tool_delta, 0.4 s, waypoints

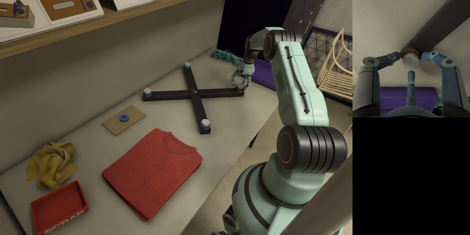R 407 691 995, -1 100 -1, -35 0 94, 52, tips 0 -34 146, 29 17 146, -30 18 147. Base. Camera 761, 2 70 71, 100 -4 0

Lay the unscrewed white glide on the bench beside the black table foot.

R500500500500500603499t500500500i500500500m499500500 B500500500
